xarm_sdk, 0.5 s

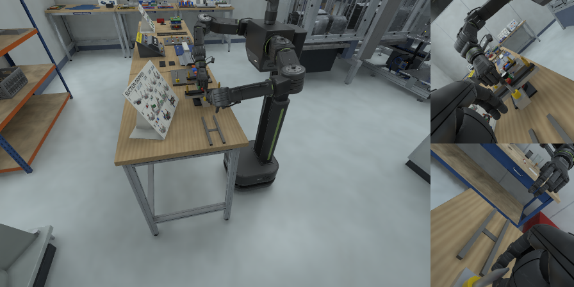R 446 115 1036, -2 1 -100, 4 100 1, 0, tips 7 32 104, 16 48 106, 5 38 59, -8 35 52, -18 34 47. L 445 356 1070, 0 -34 -94, -1 94 -34, 52, tips 13 -7 105, 20 -71 106, 6 -72 105, -9 -34 55, -18 -33 50. Base. Camera 655 1177 1595, -19 -71 -67, -97 24 2
right.set_servo_cartesian([446.1, 114.5, 1036.4, 179.5, -1.2, 177.7])
right.set_gripper_position(0)
right.move_thumb(7.1, 31.8, 103.8)
right.move_index(16.2, 47.5, 106.0)
right.move_middle(5.4, 38.0, 58.9)
right.move_ring(-8.3, 35.2, 52.2)
right.move_little(-18.2, 34.0, 47.3)
left.set_servo_cartesian([445.2, 355.6, 1069.9, -160.0, -0.4, -179.8])
left.set_gripper_position(548)
left.move_thumb(12.6, -7.0, 104.7)
left.move_index(19.7, -71.4, 105.6)
left.move_middle(5.8, -71.7, 105.4)
left.move_ring(-8.8, -34.2, 55.5)
left.move_little(-17.6, -33.0, 49.8)
base.move(0.0, 0.0, 0.0)

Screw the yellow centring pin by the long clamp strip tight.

right.set_servo_cartesian([446.1, 113.9, 1036.4, 179.5, -1.1, 177.7])
right.set_gripper_position(64)
right.move_thumb(13.9, 25.2, 104.4)
right.move_index(13.2, 52.6, 105.7)
right.move_middle(5.4, 37.9, 58.1)
right.move_ring(-8.3, 35.2, 51.8)
right.move_little(-18.1, 34.0, 47.4)
left.set_servo_cartesian([445.3, 355.1, 1070.0, -160.1, -0.4, -179.8])
left.set_gripper_position(550)
left.move_thumb(12.7, -6.6, 104.7)
left.move_index(19.7, -71.6, 105.6)
left.move_middle(5.8, -71.8, 105.4)
left.move_little(-17.4, -33.0, 49.8)
base.move(0.0, -0.1, 0.0)
